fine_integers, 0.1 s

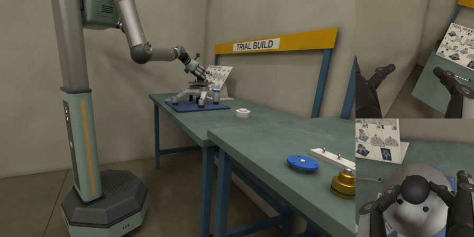R 623 -256 986, 76 -9 -65, -12 -99 0, 52, tips 0 -35 145, 23 85 143, 0 34 147, -23 77 146. L 612 398 1202, 85 4 -53, 5 -100 0, 74, tips 0 46 143, 23 -102 129, 0 -46 145, -23 -101 131. Base. Camera -411 -1226 1088, 63 73 -28, 76 -65 1
62280,-25575,98613,27994,-1739,12937,5167,0,-3495,14453,2303,8456,14266,0,3442,14710,-2303,7718,14550,61224,39782,120190,-27260,-736,-15151,7367,0,4567,14310,2303,-10235,12929,0,-4570,14545,-2303,-10061,13099,0,0,0

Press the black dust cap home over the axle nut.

62328,-25567,98568,28029,-1732,12946,5254,0,-3652,14455,2303,8563,14245,0,3540,14608,-2303,7964,14454,61273,39786,120154,-27259,-736,-15151,9261,0,5722,14498,2303,-10223,12923,0,-5614,14679,-2303,-10333,12832,0,-3,-2
